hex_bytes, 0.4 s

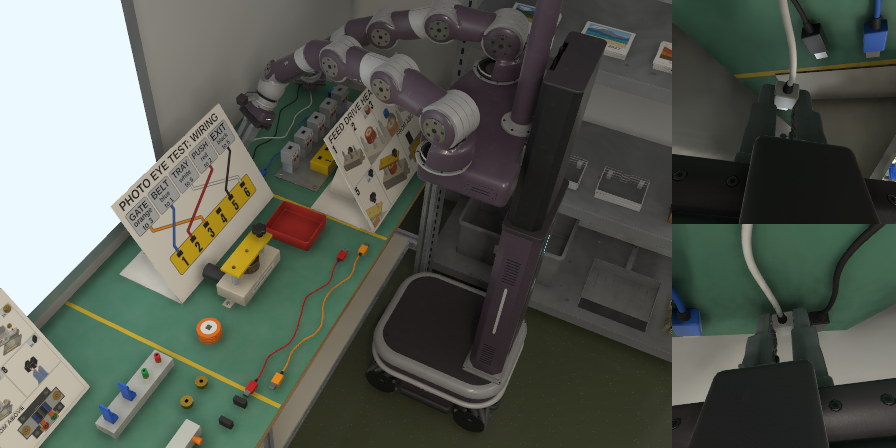R -62 1435 1938, -1 78 62, -100 -2 2, 17. L -244 1375 1585, -48 82 -31, 56 1 -83, 17. Base. Camera 1456, 1 73 68, 100 -1 0

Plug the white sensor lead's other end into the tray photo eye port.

69C8544DF7BB8ABC28FFF7F97A86278428993A6FF7800800800
